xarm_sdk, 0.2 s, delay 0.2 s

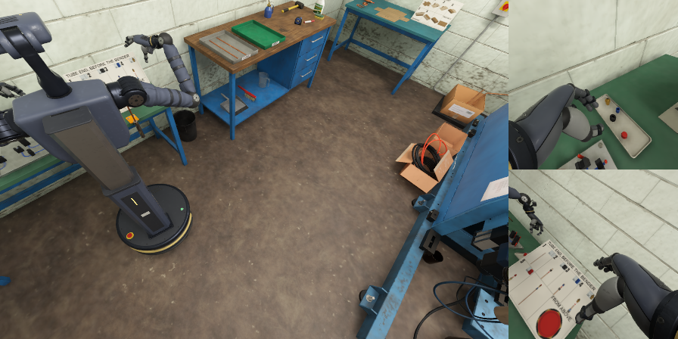R 469 -352 370, 44 36 -82, 63 53 57, 96, tips 15 -12 123, 21 106 124, 4 106 125, -13 107 122, -28 104 102. L 660 290 176, 4 -47 -88, -100 -2 -3, 33, tips 15 -23 125, 24 -71 125, 7 -71 125, -10 -40 67, -22 -39 59. Base. Camera -873 -186 1050, 42 -37 -83, -55 -83 8
right.set_servo_cartesian([469.2, -352.0, 370.2, 145.4, 0.0, 130.0])
right.set_gripper_position(850)
right.move_thumb(15.0, -12.1, 123.1)
right.move_index(21.1, 105.7, 124.2)
right.move_middle(3.9, 106.3, 125.3)
right.move_ring(-12.5, 106.7, 121.6)
right.move_little(-28.1, 104.4, 102.2)
left.set_servo_cartesian([660.1, 290.2, 175.6, -177.7, -28.4, -89.7])
left.set_gripper_position(292)
left.move_thumb(15.1, -22.9, 124.6)
left.move_index(23.7, -70.7, 125.5)
left.move_middle(6.8, -71.1, 125.3)
left.move_ring(-10.0, -40.0, 66.5)
left.move_little(-21.7, -38.7, 59.2)
base.move(0.0, 0.0, 0.0)

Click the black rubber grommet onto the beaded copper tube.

right.set_servo_cartesian([469.2, -352.2, 370.1, 145.4, 0.0, 130.0])
right.move_thumb(14.9, -12.0, 123.1)
left.set_servo_cartesian([695.3, 248.6, 93.8, -179.7, -22.4, -101.8])
left.set_gripper_position(293)
left.move_thumb(15.2, -22.8, 124.6)
left.move_index(23.9, -70.6, 124.8)
left.move_middle(6.8, -71.3, 125.4)
left.move_ring(-10.0, -40.0, 66.7)
left.move_little(-21.5, -38.7, 59.1)
